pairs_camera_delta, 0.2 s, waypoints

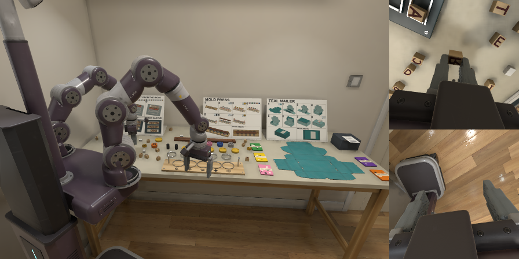R 14 178 892, -1 91 41, 89 20 -40, 94. L -376 77 1295, -1 91 41, -21 -40 89, 21. Base. Camera 674, 1 -91 -41

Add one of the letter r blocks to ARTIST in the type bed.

R: position x=-1 y=-1 z=-1 rotation rx=-0.2 ry=+0.2 rz=-0.3 | L: position x=-10 y=-1 z=-11 rotation rx=-0.1 ry=+26.0 rz=+11.7 grip=-5 | base forward=+0 left=+0 turn_left=+0.0
